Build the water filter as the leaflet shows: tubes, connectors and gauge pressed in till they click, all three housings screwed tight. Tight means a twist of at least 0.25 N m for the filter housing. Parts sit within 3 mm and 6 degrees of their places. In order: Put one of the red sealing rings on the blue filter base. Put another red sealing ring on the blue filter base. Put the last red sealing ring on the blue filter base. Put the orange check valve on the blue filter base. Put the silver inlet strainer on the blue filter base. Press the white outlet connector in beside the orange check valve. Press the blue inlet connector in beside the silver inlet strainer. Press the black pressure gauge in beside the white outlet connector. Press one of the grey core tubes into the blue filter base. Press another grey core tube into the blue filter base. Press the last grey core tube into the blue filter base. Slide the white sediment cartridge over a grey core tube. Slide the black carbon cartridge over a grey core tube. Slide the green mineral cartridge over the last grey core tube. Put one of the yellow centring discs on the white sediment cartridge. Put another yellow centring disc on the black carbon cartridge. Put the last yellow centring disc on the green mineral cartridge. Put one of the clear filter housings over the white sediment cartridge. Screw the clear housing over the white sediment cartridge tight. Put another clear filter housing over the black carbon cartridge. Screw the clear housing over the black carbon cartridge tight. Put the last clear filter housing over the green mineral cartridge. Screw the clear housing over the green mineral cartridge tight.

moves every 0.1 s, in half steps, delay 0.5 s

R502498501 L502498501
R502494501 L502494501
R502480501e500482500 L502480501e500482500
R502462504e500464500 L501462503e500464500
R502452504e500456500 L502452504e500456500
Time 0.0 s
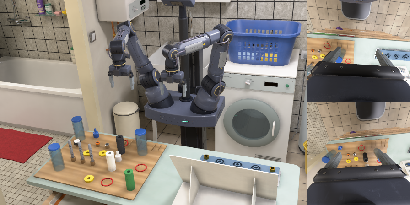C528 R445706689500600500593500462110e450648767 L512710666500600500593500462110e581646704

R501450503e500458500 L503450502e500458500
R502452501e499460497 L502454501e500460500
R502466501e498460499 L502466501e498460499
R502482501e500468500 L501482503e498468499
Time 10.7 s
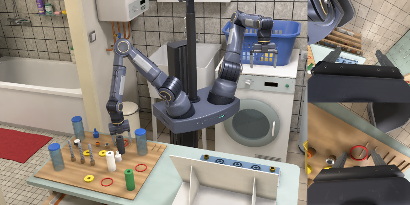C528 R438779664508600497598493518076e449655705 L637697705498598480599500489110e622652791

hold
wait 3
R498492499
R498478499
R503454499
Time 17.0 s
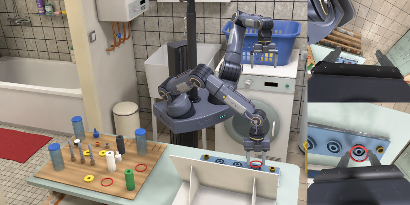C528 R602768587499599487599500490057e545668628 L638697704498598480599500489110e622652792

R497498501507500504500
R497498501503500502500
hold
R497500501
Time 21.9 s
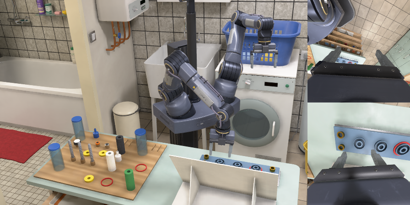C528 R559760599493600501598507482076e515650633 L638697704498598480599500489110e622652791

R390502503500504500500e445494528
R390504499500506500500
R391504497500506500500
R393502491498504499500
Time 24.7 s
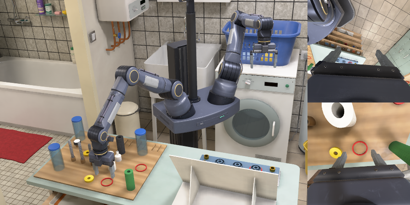C528 R425770586500600500593500463076e459666640 L637697704498598480599500489110e622652791

hold
R502498501
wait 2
R502506501
R503518499
R504532498
R502540497
R501534498
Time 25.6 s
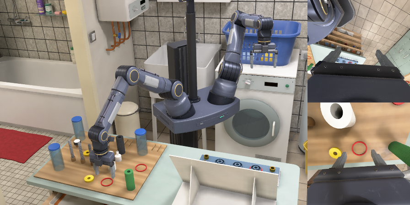C528 R425770586500600499593500463076e459666640 L637697704498598480599500489110e622652791

R501524503
R501510503
hold
hold
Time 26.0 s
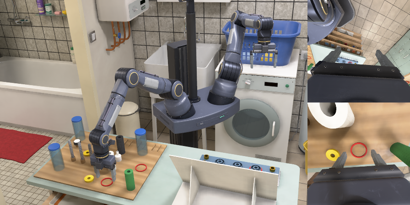C528 R425777585500600500593500463076e458670638 L637697704498598480599500489110e622652791

R502498501500500500474
hold
hold
hold
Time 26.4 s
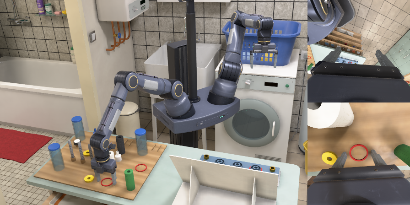C528 R425780585500600500593500463076e458672637 L637697704498598480599500489110e622652791

hold
hold
R501490503
R501476503
R519464508500502500500
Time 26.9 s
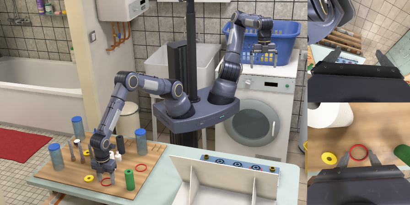C528 R425780585500600500593500463058e458672637 L637697704498598480599500489110e622652791

R549460516500504500500
R576464527500506500500
R591476532503508499500
R602486534501508498500
R604492536500508500500
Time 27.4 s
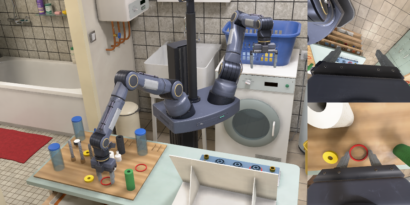C528 R426777585500600500593500463058e459668638 L637697704498598480599500489110e622652791

R604492536500508500500
R605492534500508500500
R600492533501510498500
R603492533501510498500
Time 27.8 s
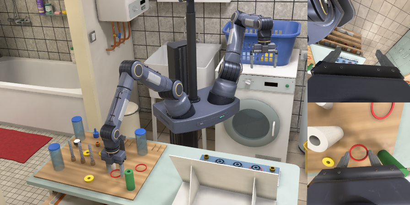C528 R443771591500600500591500458058e468656642 L637697704498598480599500489110e622652791

R605492529500508500500e533478512
R603490526500508500500
R606490521501508498500
R610492516501510498500
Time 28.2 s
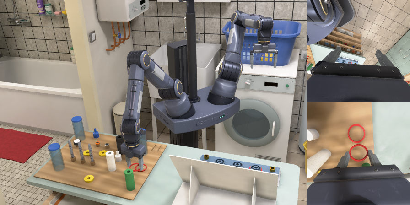C528 R463770598499600499588500453058e475650645 L637697704498598480599500489110e622652791

R611494514500510500500
R610492511500510500500
R606490506501510498500
R610492504501510498500
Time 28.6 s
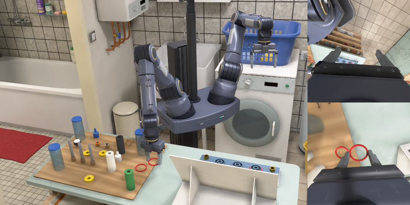C528 R486768604499600500585500447058e483644648 L637697704498598480599500489110e622652791

R609492496498510499500
R608490490498510499500
R607490485501510498500
R603492480501510498500e555518475
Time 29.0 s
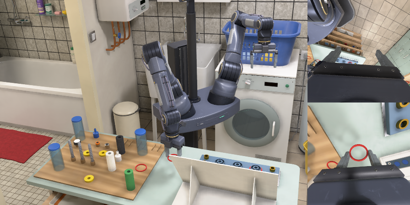C528 R513766607499600500580501440058e495642645 L637697704498598480599500489110e622652791

R602494477500512500500e557520476
R600494476498512499500
R602492474498510499500
R604492473498510499500
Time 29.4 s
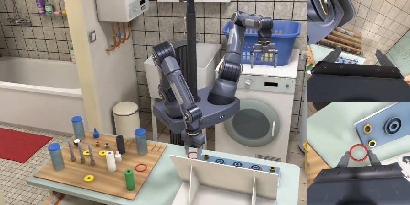C528 R535765606499600500576500435058e505643642 L637697704498598480599500489110e622652791

R599500475500510500500
R586510476500508500500
R561520481498506499500
R526522491
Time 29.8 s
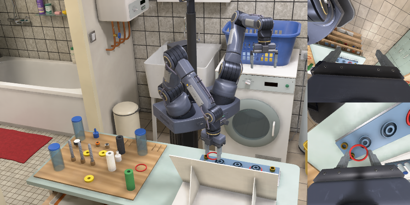C528 R557763601500600500570501429058e518647637 L638697704498598480599500489110e622652791

R506518499
R498510499
hold
R497500501
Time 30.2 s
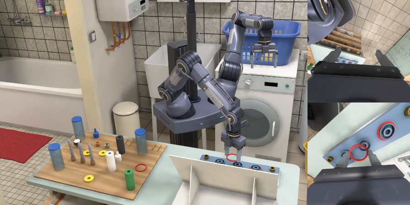C528 R581764595499600501564501424058e535656633 L638697704498598480599500489110e622652791

hold
hold
hold
hold
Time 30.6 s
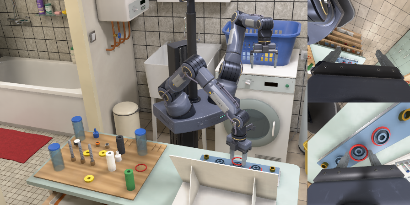C528 R583768594500600500564500423058e537658632 L638697704498598480599500489110e622652792

hold
R496500499
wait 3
R497504501
R497510501
R497512501
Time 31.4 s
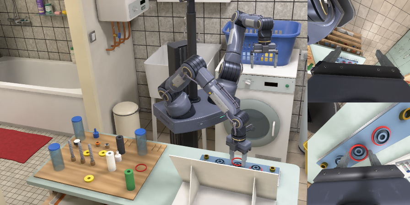C528 R583768594500600500564500423058e537658632 L638697704498598480599500489110e622652791

R497510501
R497506501
hold
hold
hold
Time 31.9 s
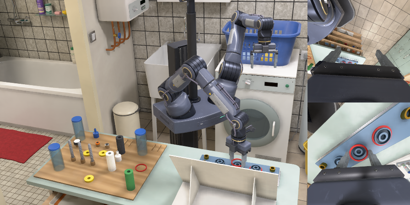C528 R583770594500600500564500423058e537659631 L638697704498598480599500489110e622652791

R499508502
R499518502
R497518501
R498512499
R499506502
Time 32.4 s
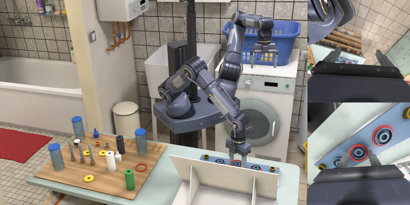C528 R582771593500600500564500423058e538660631 L638697704498598480599500489110e622652791

hold
hold
R497500501500500500518
hold
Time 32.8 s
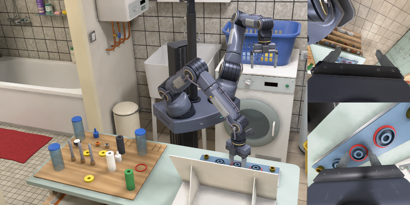C528 R583774593500600500564500423058e539662630 L638697704498598480599500489110e622652791

hold
hold
hold
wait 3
R499486502
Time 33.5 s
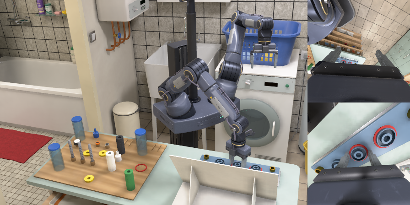C528 R582775593500600500564500423070e539662630 L638697704498598480599500489110e622652791

R496470502
R483456503
R464452507
R433462510500496500500e440462510
R406476512e426464510
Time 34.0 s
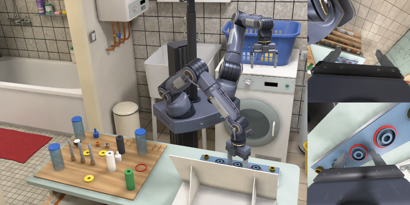C528 R582775593500600500564500423076e539662630 L638697704498598480599500489110e622652791

R396488512501494498500e429468513
R391494512e432474515
R390498513500494500500e434478516
R389500515e435480519
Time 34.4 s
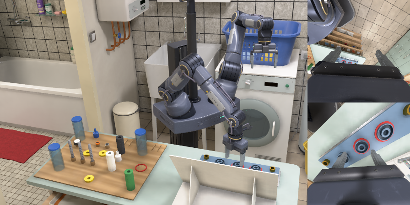C528 R577766594500600499564500423076e534656633 L638697704498598480599500489110e622652791

R393498515502496501500
R395496517502494501500
R395498517500494500500
R395500517500494500500
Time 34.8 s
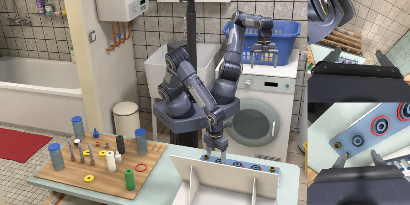C528 R551763597500600500568499426076e514647636 L638697704498598480599500489110e622652791

R398500516
R395500517499496502500
R394498518499494502500
R393496515500494500500
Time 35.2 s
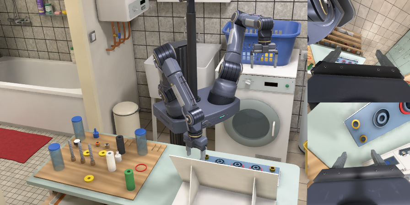C528 R531763600500600500570500429076e504644640 L637697704498598480599500489110e622652791

R393498515502496501500
R393500515502496501500
R396504515500494500500
R397506513499494502500
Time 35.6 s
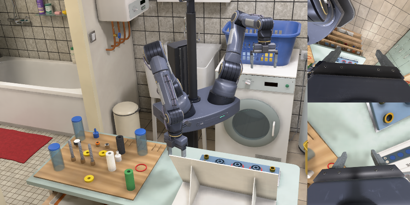C528 R505763603500600500573500432076e490642648 L637697704498598480599500489110e622652791

R407514513499496502500
R423522511500496500500
R455524506
R483522503
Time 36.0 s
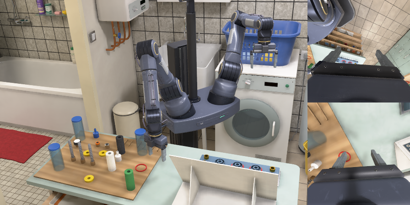C528 R485763606500600500576500434076e484641652 L637697704498598480599500489110e622652791

R497514501
R501506503
R501502503
hold
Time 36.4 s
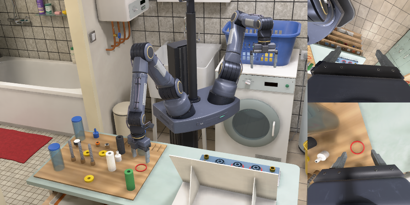C528 R465768609501600500578500437076e477645651 L637697704498598480599500489110e622652791

hold
hold
hold
hold
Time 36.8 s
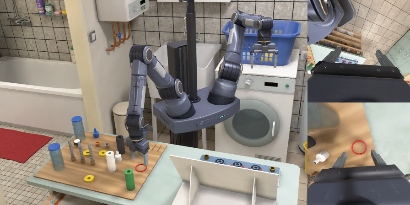C528 R465770609500600500578500437076e477646649 L637697704498598480599500489110e622652791

R502498501
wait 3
R502508501
R503520502
R501534503
R499542502
R500534500
R502522501
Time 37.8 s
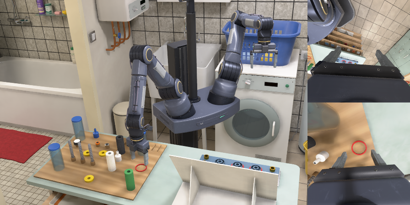C528 R465770609500600500578500437076e477646649 L637697704498598480599500489110e622652791

hold
hold
hold
R500500500500500500474
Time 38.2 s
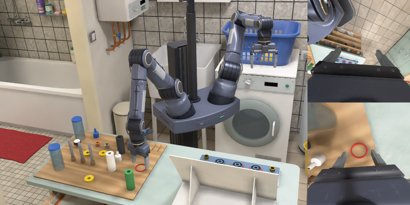C528 R466777609500600500578500437076e476649645 L637697704498598480599500489110e622652791

hold
hold
R501498503
hold
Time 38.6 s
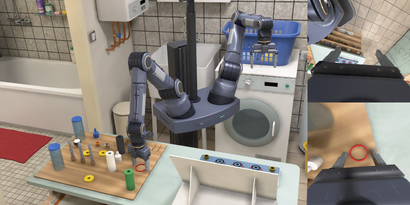C528 R466780609500600500578500437076e475651643 L637697704498598480599500489110e622652791

hold
R500492500
R503478499
R518466498500502500500
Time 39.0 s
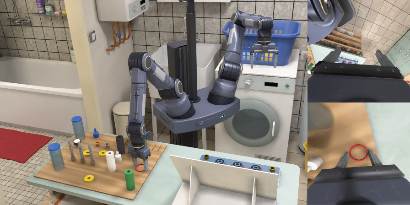C528 R466780609500600500578500437058e475651642 L637697704498598480599500489110e622652791

R545460497500504500500
R573462496500504500500e530474520
R593472495500506500500
R601482493500508500500
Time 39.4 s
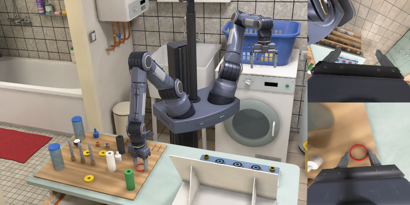C528 R466779609500600500578500437057e476651643 L637697704498598480599500489110e622652791

R602486491500508500500
R604488492500508500500
R603488494500508500500
R607488495501508498500
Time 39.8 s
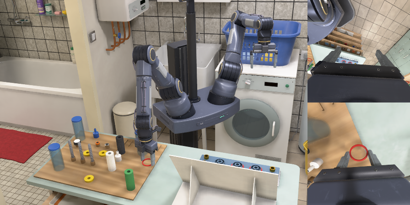C528 R478771608500600500576500435057e481645647 L637697704498598480599500489110e622652791

R608486493501506498500
R607486492498506499500
R605486493498508499500
R604486495501508498500
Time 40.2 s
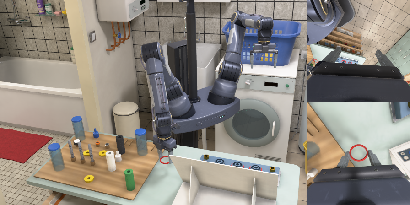C528 R503768606499600500571500430057e493642646 L637697704498598480599500489110e622652791

R605484493501508498500
R605486491498508499500e552510487
R603492490498506499500
R594500493500506500500
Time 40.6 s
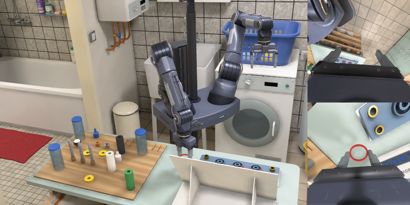C528 R527765604499600500567500426057e504642643 L637697704498598480599500489110e622652791

R583508495500506500500
R554516498
R523522501499502497500
R503518502
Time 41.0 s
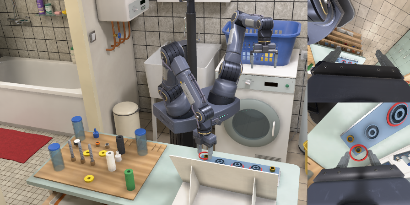C528 R548762602500600500563500422057e513644641 L638697704498598480599500489110e622652791

R497512501
R497506501
hold
hold
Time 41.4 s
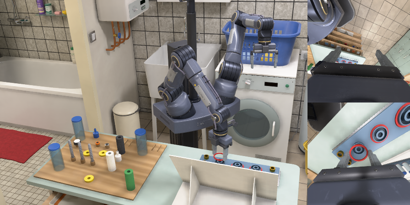C528 R563766601500600500560500420057e526648638 L638697704498598480599500489110e622652791

hold
hold
R496498502
hold
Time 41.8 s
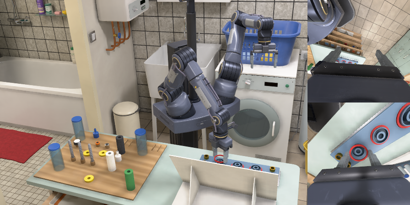C528 R563768601500600500560500420057e527649637 L638697704498598480599500489110e622652791

hold
hold
R497504501
R496510502
R496514502
R497514501
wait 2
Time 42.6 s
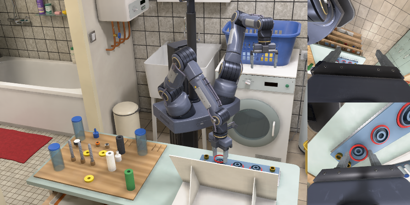C528 R563768601500600500560500420057e527649637 L638697704498598480599500489110e622652791

hold
R499510502
R501520503
R499518502
